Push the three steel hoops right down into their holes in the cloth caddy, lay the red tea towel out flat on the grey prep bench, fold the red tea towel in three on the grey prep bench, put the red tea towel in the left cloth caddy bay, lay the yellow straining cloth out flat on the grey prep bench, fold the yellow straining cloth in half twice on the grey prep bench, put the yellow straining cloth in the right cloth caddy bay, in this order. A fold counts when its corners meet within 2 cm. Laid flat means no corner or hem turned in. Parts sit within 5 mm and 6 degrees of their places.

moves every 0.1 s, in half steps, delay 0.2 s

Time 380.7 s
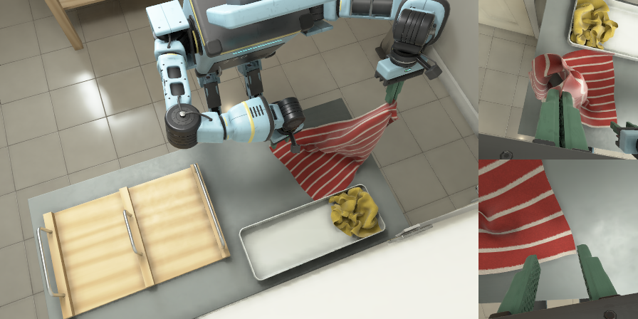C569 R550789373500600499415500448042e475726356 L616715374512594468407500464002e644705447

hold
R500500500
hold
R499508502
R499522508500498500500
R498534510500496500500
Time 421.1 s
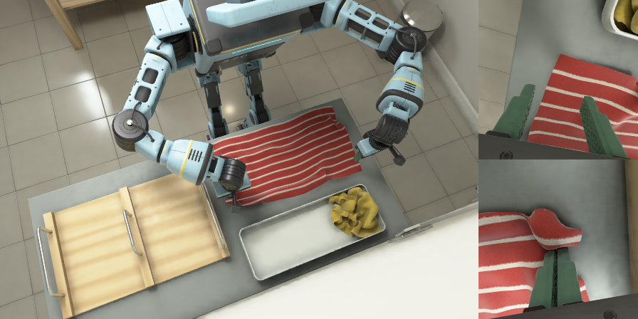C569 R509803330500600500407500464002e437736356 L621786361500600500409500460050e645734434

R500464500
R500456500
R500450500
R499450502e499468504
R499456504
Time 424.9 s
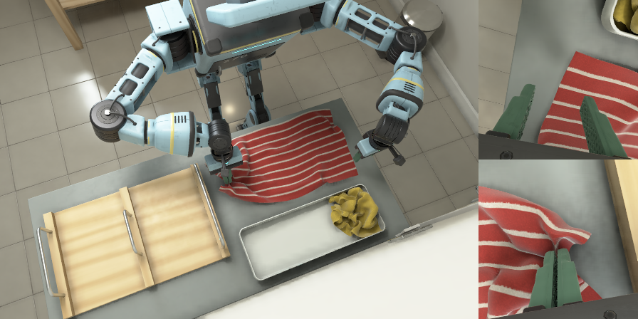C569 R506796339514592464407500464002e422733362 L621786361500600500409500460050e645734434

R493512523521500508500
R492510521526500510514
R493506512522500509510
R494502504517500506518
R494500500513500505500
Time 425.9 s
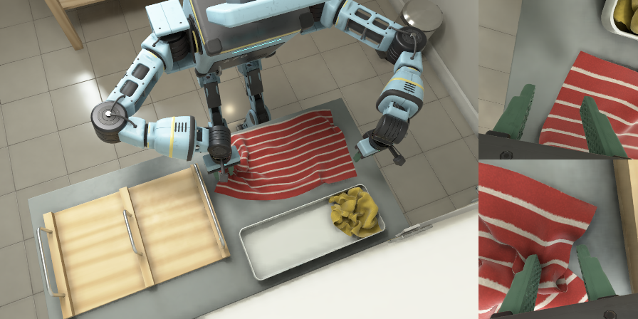C569 R503801346506599484407500464040e423734362 L621786361500600500409500460050e645734434

R507450488515500506500
R512440479513500505500
R518444464507500503500
R521458457504500501505
R513478471
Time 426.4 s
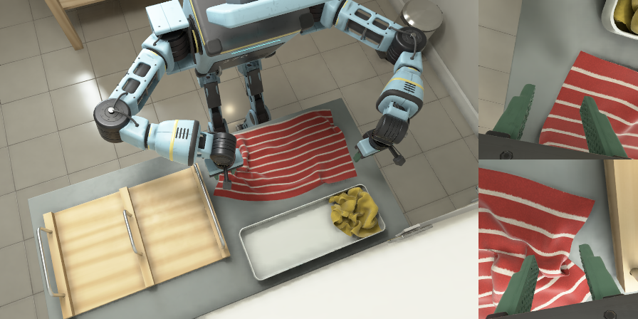C569 R504790343501600499407500464046e428728360 L621786361500600500409500460050e645734434

hold
hold
R500500500
hold
hold
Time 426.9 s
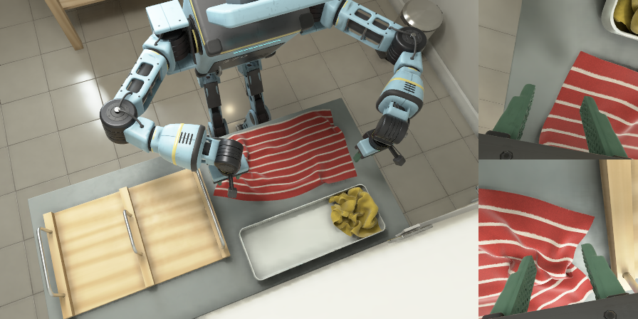C569 R506784337500600500407500464051e432726359 L621786361500600500409500460050e645734434

R500500500500500500503 L495502492500500500503
L487504482500502500496
R500500500500500500494 L480508473
L476512467500504500496
L475512465500506500500
L477508465
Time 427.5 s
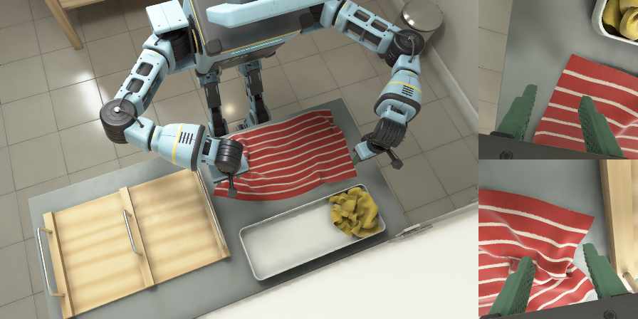C569 R506784337500600500407500464050e432726359 L619787357500600500408500461046e643734431

L481506471498502499500
L486504480498502499500
L494502489
L500500496500502500503
L500500500
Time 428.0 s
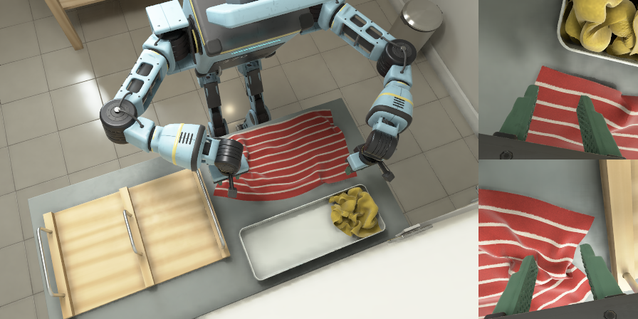C569 R506784337500600500407500464048e432726359 L613790349500600500407500464043e636736423

hold
L500500500500498500496
hold
hold
L502516501
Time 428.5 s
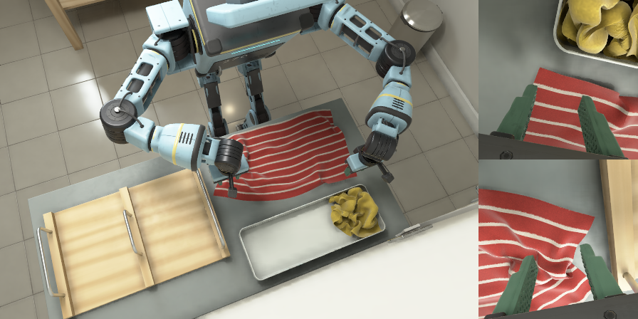C569 R506784337500600500407500464048e432726359 L613790349500600500407500464043e635736423

L502530501
L500538500
L498538499
L497536501
L500528500e500506500
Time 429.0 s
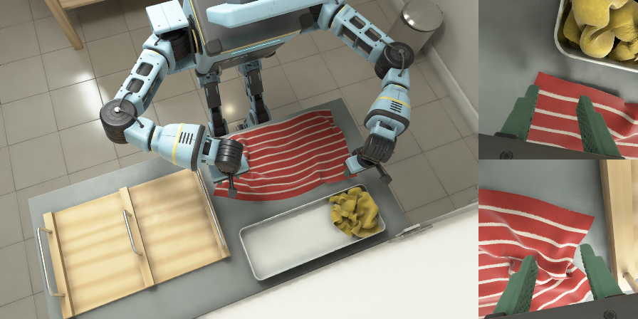C569 R506784337500600500407500464048e432726359 L613795349500600500407500464042e636739423

L500522500
L500514500
L502512501
L502508501
hold
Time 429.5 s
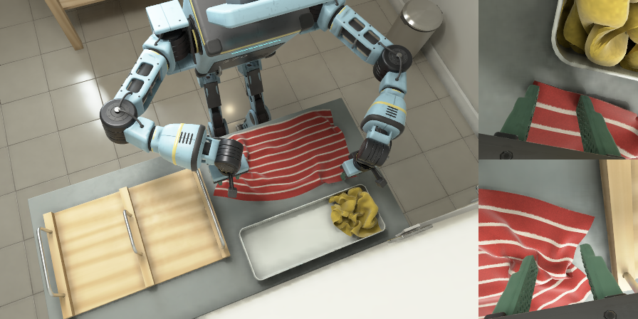C569 R506784337500600500407500464048e432726359 L613802349500600500407500464042e635741423

L500502500500500500495
hold
hold
hold
hold
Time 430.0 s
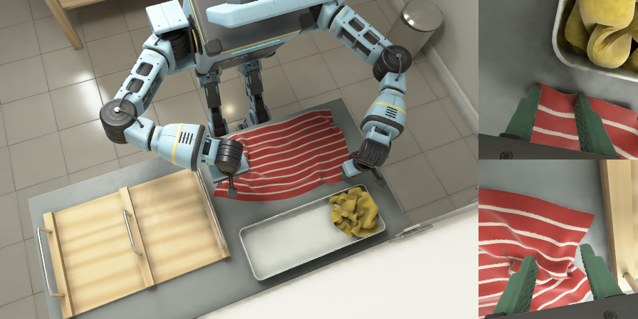C569 R506784337500600500407500464048e432726359 L613803349500600500407500464037e635742423

hold
hold
hold
hold
hold
hold
hold
hold
hold
hold
hold
hold
hold
hold
hold
hold
hold
hold
hold
hold
hold
hold
hold
hold
hold
hold
hold
hold
hold
hold
hold
hold
hold
hold
hold
hold
hold
hold
hold
hold
hold
hold
hold
hold
hold
L500502500500500500495
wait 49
L500502500500500500494
hold
hold
hold
hold
hold
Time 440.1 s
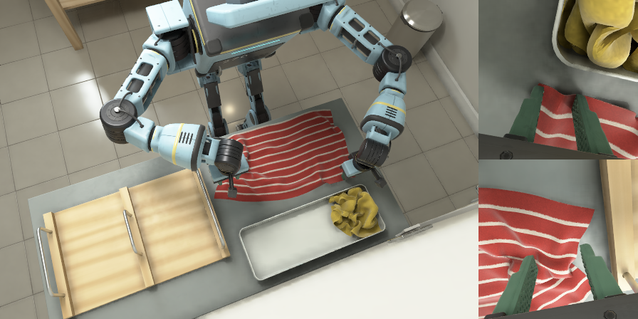C569 R506784337500600500407500464048e432726359 L613803349500600500407500464032e635742423

L502502501500500500495
hold
L500502500
hold
L500502500500500500495
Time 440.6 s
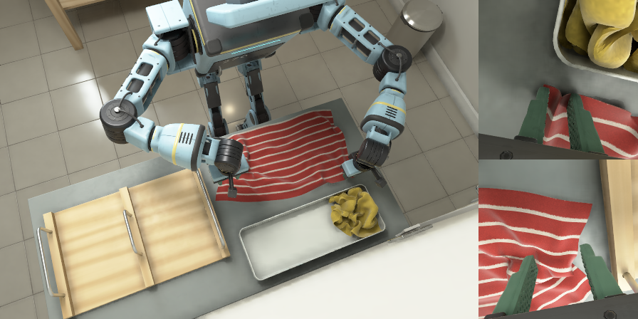C569 R506784337500600500407500464048e432726359 L613803349500600500407500464021e636742423

hold
hold
hold
L500502500500502500495
hold
hold
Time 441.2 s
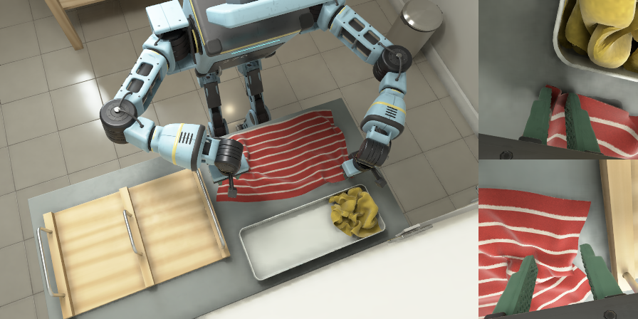C569 R506784337500600500407500464048e432726359 L613803349500600500407500464016e636742423

hold
L500502500500498500497
L500502500500498500505
hold
L500502500500500500514
